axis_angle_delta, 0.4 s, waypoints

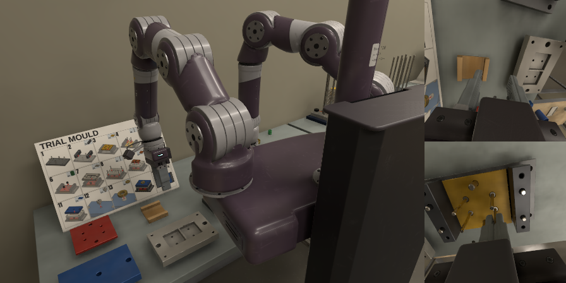R 336 -34 82, 0 0 -100, 17 -99 0, 5. L 394 249 121, -26 -4 -96, -95 -15 26, 45. Base. Camera -378 387 644, 83 -34 -44, -40 -91 -5

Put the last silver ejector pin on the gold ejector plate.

right position: 0.0 0.0 -0.2; rotation: -0.76 0.03 0.65 0.2; gripper: 1.8
left position: 0.0 0.0 0.0; rotation: 0.97 0.19 -0.12 0.4
base: 0.0 0.0 0.0
